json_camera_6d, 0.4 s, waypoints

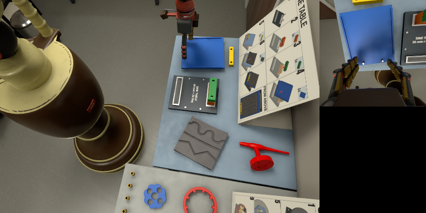R 114 -261 901, 12 40 91, -18 91 -38, 92. Camera 793, -13 -40 -91
{"arm": {"position": [0.114, -0.261, 0.901], "rotation": [0.975, 0.120, -0.187, -0.184, 0.908, -0.377], "gripper": 0.092}}

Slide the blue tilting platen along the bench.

{"arm": {"position": [0.116, -0.250, 0.921], "rotation": [0.974, 0.118, -0.192, -0.184, 0.909, -0.373], "gripper": 0.092}}
